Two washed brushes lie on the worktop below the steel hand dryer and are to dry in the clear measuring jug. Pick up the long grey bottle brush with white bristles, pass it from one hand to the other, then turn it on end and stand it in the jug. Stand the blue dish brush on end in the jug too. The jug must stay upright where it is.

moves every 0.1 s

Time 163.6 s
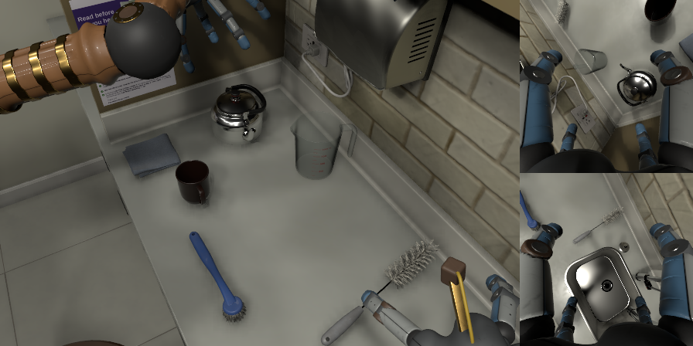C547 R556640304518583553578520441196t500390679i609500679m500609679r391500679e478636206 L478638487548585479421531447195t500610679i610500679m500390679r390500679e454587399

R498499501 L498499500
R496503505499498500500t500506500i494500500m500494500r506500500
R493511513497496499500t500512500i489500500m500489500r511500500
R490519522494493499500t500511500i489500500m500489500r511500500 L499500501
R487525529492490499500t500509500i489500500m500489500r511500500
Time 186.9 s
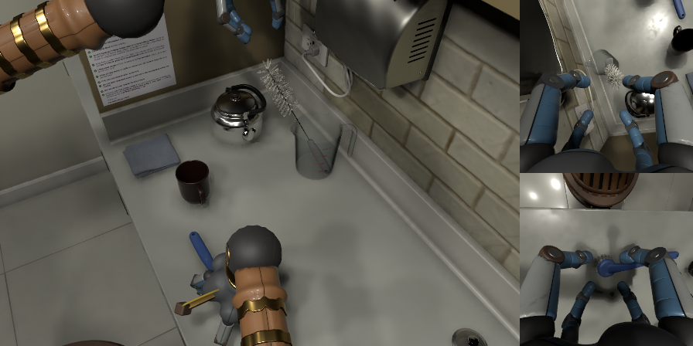C547 R484708355484597521530485594070t500455678i544500678m500543678r457500678e498644236 L498629485542586471434507425086t500553679i553500679m500447679r447500679e449572404

R497516502t500498501
R498511502r492500502
R498505501
hold
hold
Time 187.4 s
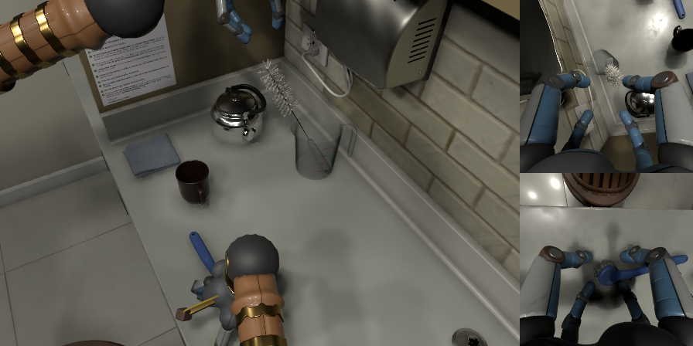C547 R484713355484597521530485594075t500453679i547500679m500547679r453500679e498647237 L498629485542586471434507425086t500553679i553500679m500447679r447500679e449572404

R498501500501500499500t500505500i494500500m500495500r504500500
R498503500
Rt500505500m500494500
Rt500505500i494500500m500494500r503499501
Rt500504500i494500500m500494500r503499501
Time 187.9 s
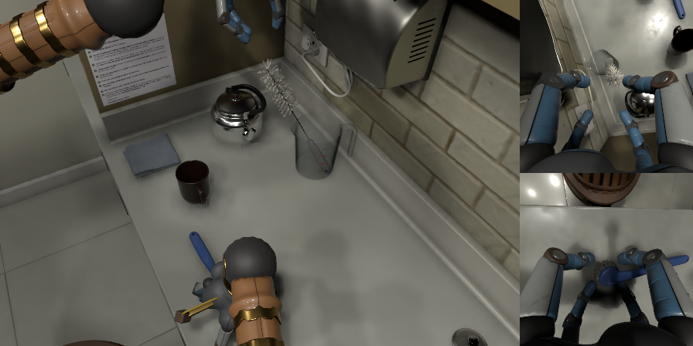C547 R484714355486597521530484594063t500459679i541500679m500541679r458501678e497647236 L498629485542586471434507425086t500553679i553500679m500447679r447500679e449572404

Rt500505500i494500500m500494500r503499501
Rt500505500i494500500m500494500r504499501
Ri494500499m500494499r504499500
Rt500505500i494500499m500494499r504499500
Rt500505500i494500500m500494500r504500500
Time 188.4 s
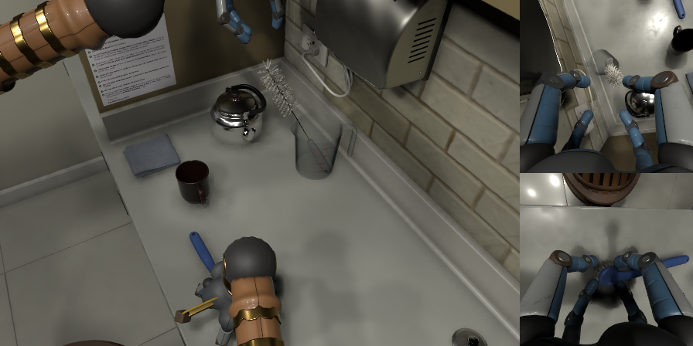C547 R484714355486597521530484594049t500465679i533500679m500534679r463500678e497647236 L498629485542586471434507425086t500553679i553500679m500447679r447500679e449572404

Rr504500500
Rt500505500i495500500m500495500r504500501
Rt500501500i497500499m500497499r501500500
Rt500504498i493500496m500493496r505500498
R498500501t500507496i489500494m500489494r509499496
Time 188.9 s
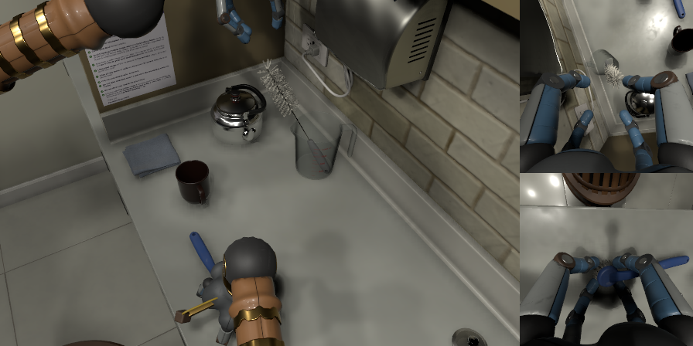C547 R484714355485597521530484594042t500469679i530500680m500530680r466501679e497647236 L498629485542586471434507425086t500553679i553500679m500447679r447500679e449572404

hold
R498498500t500508496i488501495m501488495r512499495
R499493500t500514493i480501490m501480490r520500490
R500486499t500519490i475501486m501474486r526500486
R500479498
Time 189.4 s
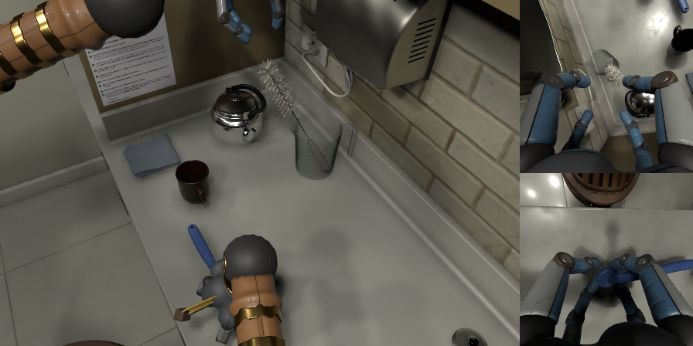C547 R484712355485597521530484594038t500470678i526499677m499527678r468500677e497646236 L498629485542586471434507425086t500553679i553500679m500447679r447500679e449572404

R500476497
R500478498
R500483499e504488501
R500490500
hold
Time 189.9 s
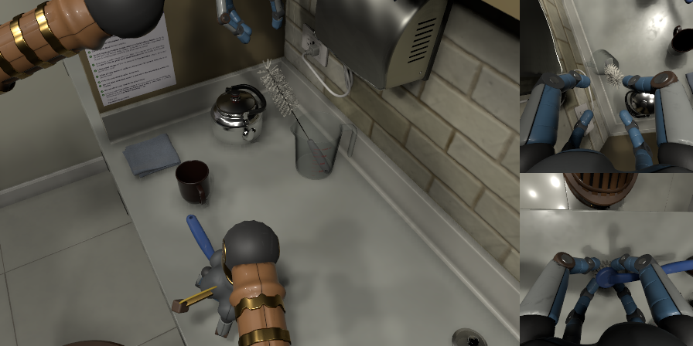C547 R485702354485597521530484594037t500471678i525500677m499527678r469500677e499640235 L498629485542586471434507425086t500553679i553500679m500447679r447500679e449572404

hold
hold
hold
R502491506500498496500
R507483512499496493500
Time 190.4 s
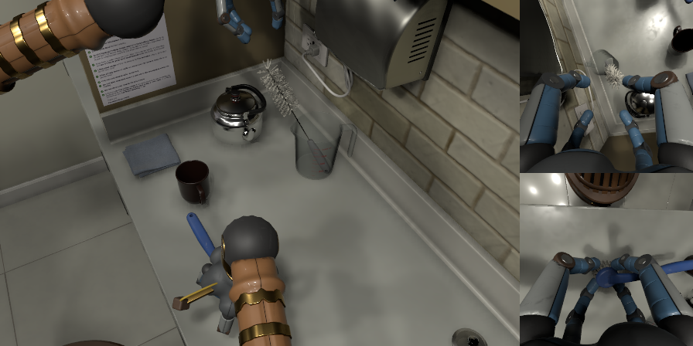C547 R486699356488597521527483595037t500471678i525500677m499527678r469500677e500639236 L498629485542586471434507425086t500553679i553500679m500447679r447500679e449572404

R511475519499494489500i478500488m502475486r524499487
R514470523499493487500
R517465527499493485500
R519462529499492484500e517462537
R519461530499492483500e515458536
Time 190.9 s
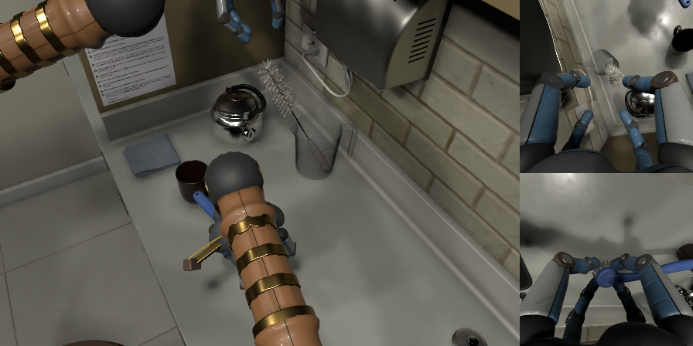C547 R496682369511598519509480598037t500471678i526499677m499527677r469500677e509622253 L498628486542586471434507425086t500553679i553500679m500447679r447500679e449572403

R520461529498492483500
R520461529499492483500
R520460529499492483500
R519462529499492483500
R519462529499492483500e501468528
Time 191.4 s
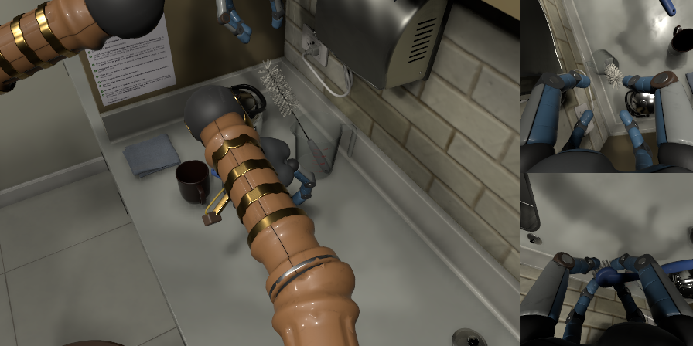C547 R509661385538590520488484598037t500471678i526499677m500527677r469500677e513602271 L498629486542586471434507425086t500553679i553500679m500447679r447500679e449572403

R520461529499492483500e499468526
R520462528499492483500e497470525
R518465527499492483500e496474522
R515468525499491483500e495476519
R511472521499491483500
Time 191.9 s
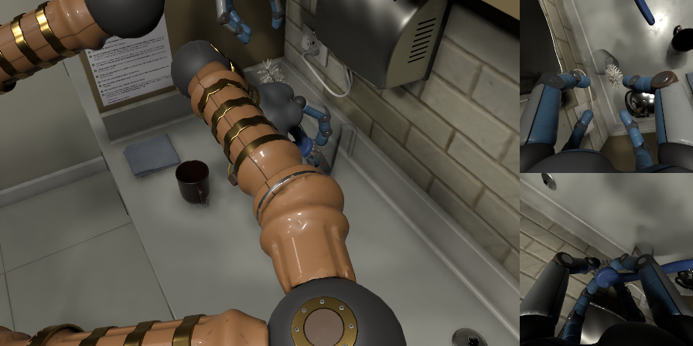C547 R520641401561576525468494595037t500471678i526499677m500527677r469500677e511585284 L498629486542586471434507425086t500553679i553500679m500447679r447500679e449572403

R507477517499492483500
R503483514499492483500
R501487512500492483500t500519490i478502489m501476487r524498488
R500489511499492483500
R499489511499491483500e500501508
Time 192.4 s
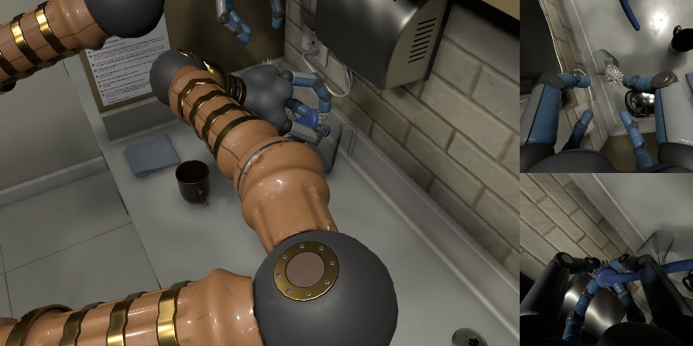C547 R522632408577554534455509589037t500471678i526499677m500527677r469500677e509577290 L498629486542586471434507425086t500553679i553500679m500447679r447500679e449572403

R498488511499491484500e504512505
R499489510499492484500
R500489510499492483500
R499489511499492483500
R499489511499492483500e503510503 L498499500
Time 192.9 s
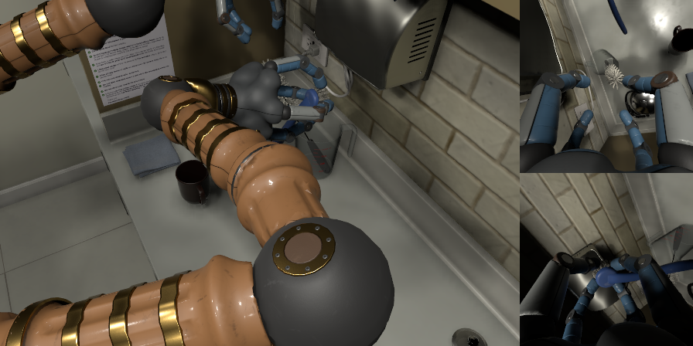C547 R523626415584530546447526580037t500471678i526499677m500527677r469500677e509577293 L498629486542586471434507425086t500553679i553500679m500447679r447500679e449572403

R500489511499491484500r524497487e504515500
R504492514499492484500e503509502
R507495518499492484500
R509500523499492486500
R512504525499493487500
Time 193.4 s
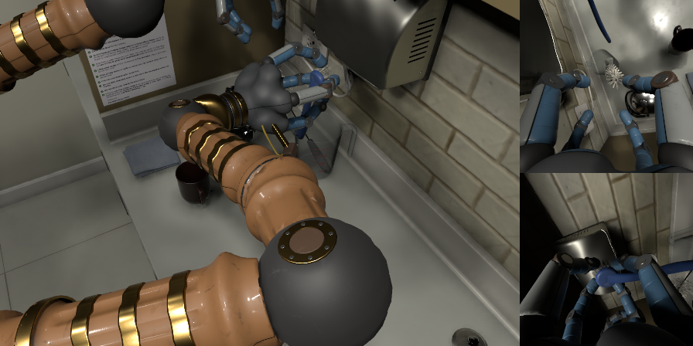C547 R527623426581508558445544571036t500471678i526499677m500527677r469500677e510581295 L498629486542586471434507425086t500553679i553500679m500447679r447500679e449572403

R513507524499495490500e501509515
R512507520500496493500e501509513
R506503512
R501501503500499499500
hold
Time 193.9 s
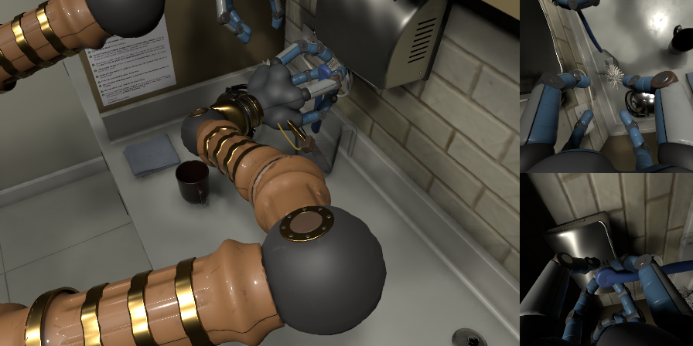C547 R531625433579501561446550568036t500471678i526499677m499527677r469500677e510584301 L498629486542586471434507425086t500553679i553500679m500447679r447500679e449572403

hold
hold
hold
R500499499
hold
hold
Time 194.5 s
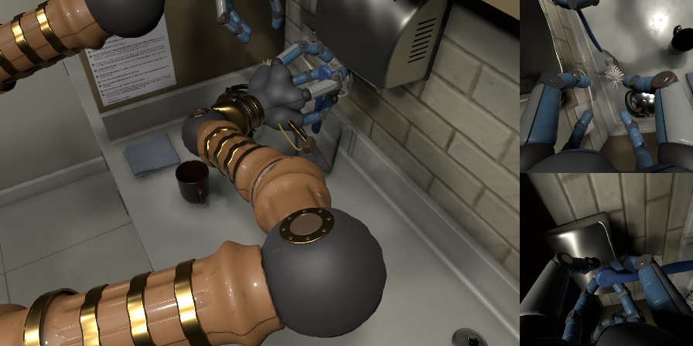C547 R531625433579501561446549568036t500471678i526499677m499527677r469500677e510583300 L498629486542586471434507425086t500553679i553500679m500447679r447500679e449572403

R499499499t500520489i479501489m500476487r524497487
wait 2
R500507505499500500500
R501516511498500501500
R502527515496500502500
R502536516494500502500e500517522
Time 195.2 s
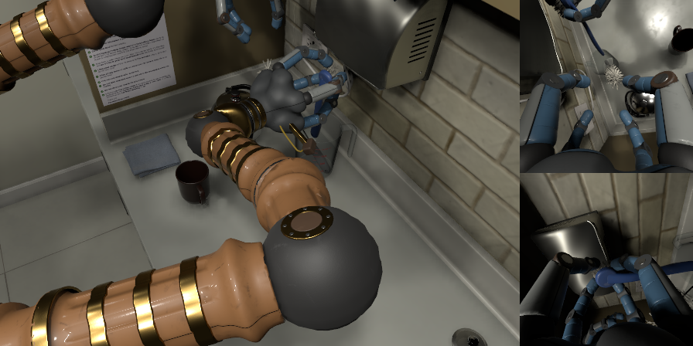C547 R532632437579504561446551567036t500471678i525499677m499527677r469500677e510588304 L498629486542586471434507425086t500553679i553500679m500447679r447500679e449572403

R501540516494501502500e500519523
R500540515495500502500e500522521
R499536513496500502500e499522520
R499531511496500501500
R498526509497500501500
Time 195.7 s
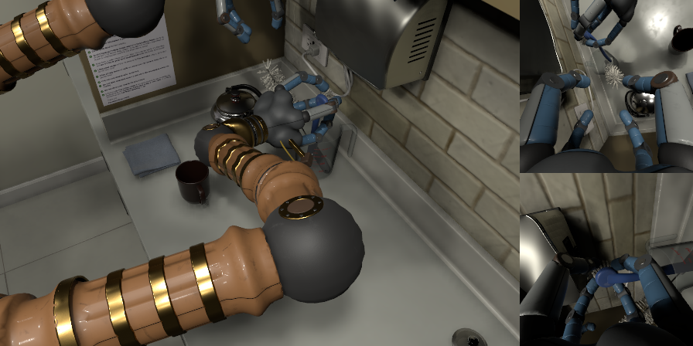C547 R533653445579512560445555562036t500471678i525499677m499527677r469500677e510598316 L498629486542586471434507425086t500553679i553500679m500447679r447500679e449572403

R498521506
R498516504
R498511502499500500500t499520489m502476488
R498505501
hold
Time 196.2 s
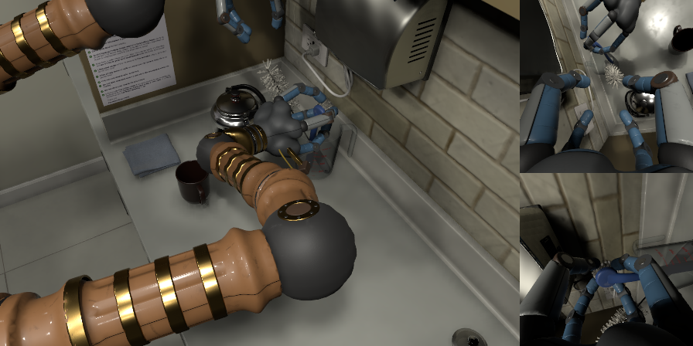C547 R533662448579513560444556561036t500471678i526499677m499527678r469500677e510604319 L498629486542586471434507425086t500553679i553500679m500447679r447500679e449572403

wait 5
R499498499
hold
hold
R499499499
Rt499515492i484500493m501482491r519498491
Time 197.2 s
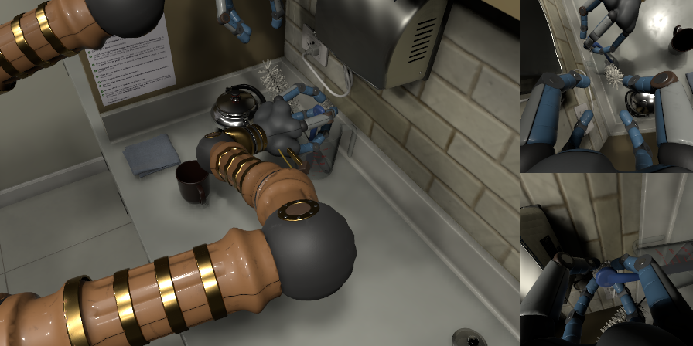C547 R533661448579514560444556561036t500471678i526499677m499527678r470500677e510604319 L498629486542586471434507425086t500553679i553500679m500447679r447500679e449572403

Rt500505498i495500498m500494498r507499498
R499500499t500499500i501500500m500501500r499500500
Rt500499500m500501500r499500500
Rt500498499i501500499m500502499r498500499
Rt500498499i502500499m500502499r498500499
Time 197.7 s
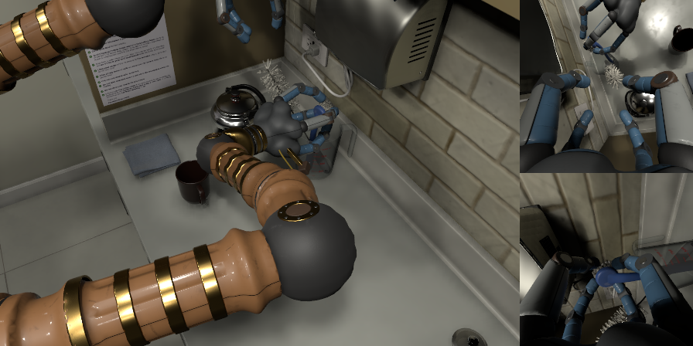C547 R533662448579514560444556561041t500469678i528499678m499529678r467500677e510604319 L498629486542586471434507425086t500553679i553500679m500447679r447500679e449572403

Rt500494500i507500500m500507500r494500500
Rt500488501i517501501m500516501r487500501
Rt500484501i525501501m501519501r482500502
Rt500485501m501518501r483500502
Rt500490500i511500500r490500501
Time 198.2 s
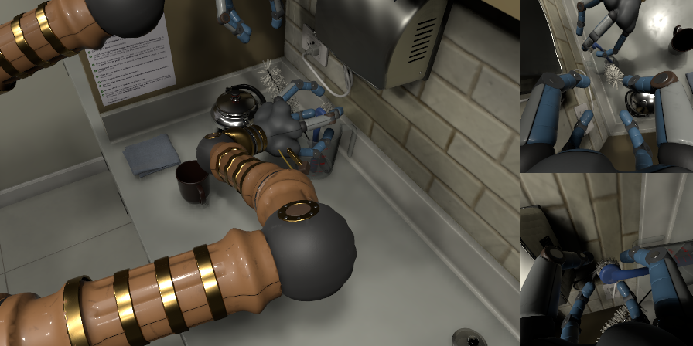C547 R533662448579513560444556561071t500455678i547500678m500545679r453500678e510604319 L498629486542586471434507425086t500553679i553500679m500447679r447500679e449572403

Rt500495500i503500500m500505500r497500500
hold
hold
hold
R498500499
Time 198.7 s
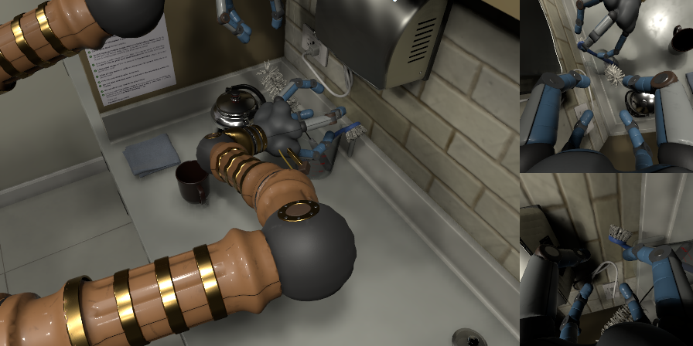C547 R533662448579514560444556561086t500447679i553500678m500553679r447500679e510604319 L498629486542586471434507425086t500553679i553500679m500447679r447500679e449572403

hold
R497500498
R496499497e500498500
R490496492e500496499
R483493487e501494495
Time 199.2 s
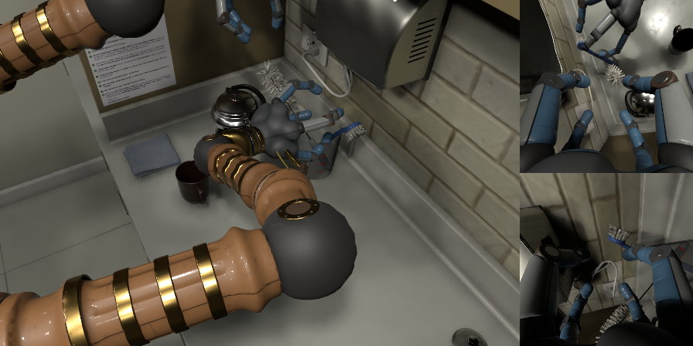C547 R531662446579513560444556561086t500447679i553500678m500553679r447500679e510603319 L498629486542586471434507425086t500553679i553500679m500447679r447500679e449572403

R474489481e501494494
R468485477e502492491
R463483473e501492493
R461483471e501491493
R462483472e500491496
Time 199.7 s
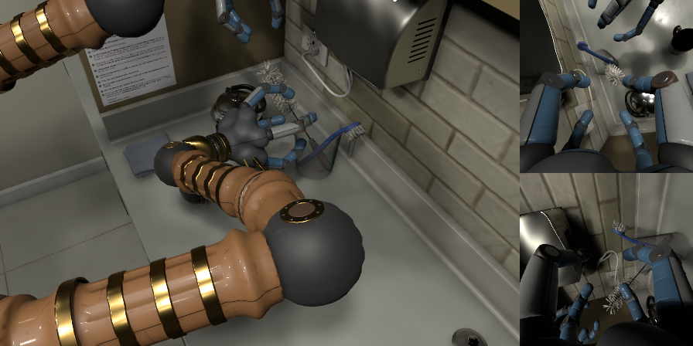C547 R513654433579514560444556561086t500447679i553500678m500553679r447500679e510598314 L498629486542586471434507425086t500553679i553500679m500447679r447500679e449572403

R465484474e500493497
R471487479e500495499
R478490484e500497500
R488493491e499499502
hold
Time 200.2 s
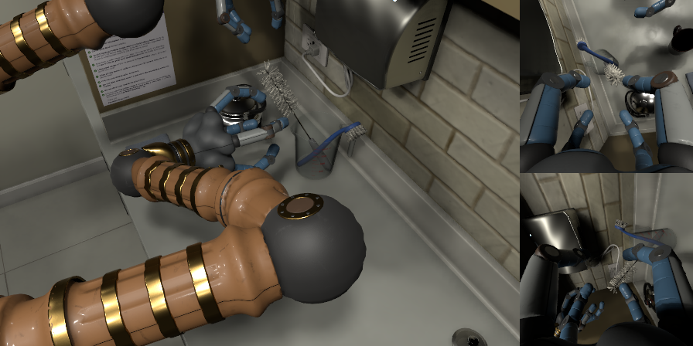C547 R500648423579514560444556561086t500447679i553500678m500553679r447500679e510594314 L498629486542586471434507425086t500553679i553500679m500447679r447500679e449572404

hold
hold
hold
hold
hold
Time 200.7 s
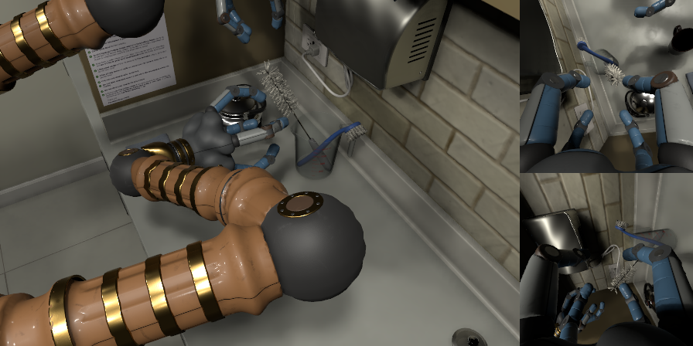C547 R500648423579514560444556561086t500447679i553500678m500553679r447500679e510594314 L498629486542586471434507425086t500553679i553500679m500447679r447500679e449572403

hold
hold
hold
hold
hold
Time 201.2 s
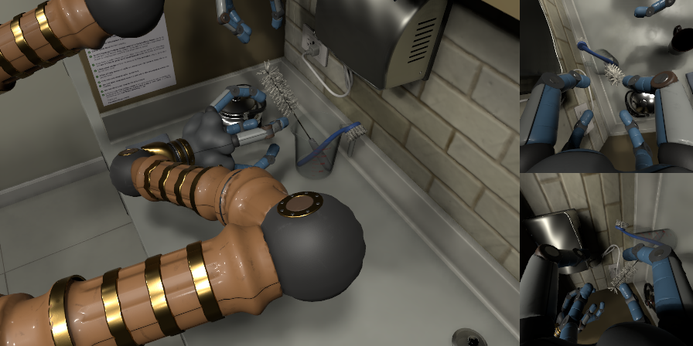C547 R500648423579513560444556561086t500447679i553500678m500553679r447500679e510594314 L498629486542586471434507425086t500553679i553500679m500447679r447500679e449572403

hold
hold
hold
hold
hold
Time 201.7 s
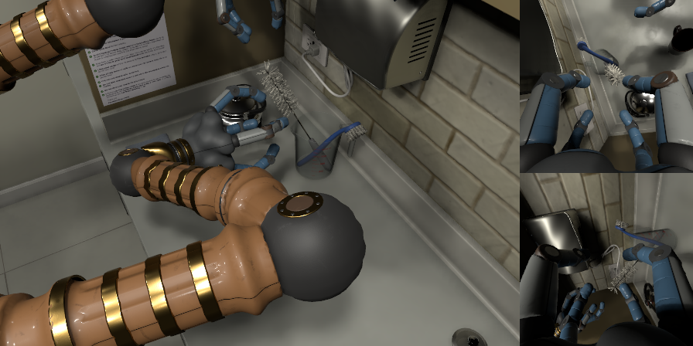C547 R500648423579513560444556561086t500447679i553500678m500553679r447500679e510594314 L498629486542586471434507425086t500553679i553500679m500447679r447500679e449572403

done
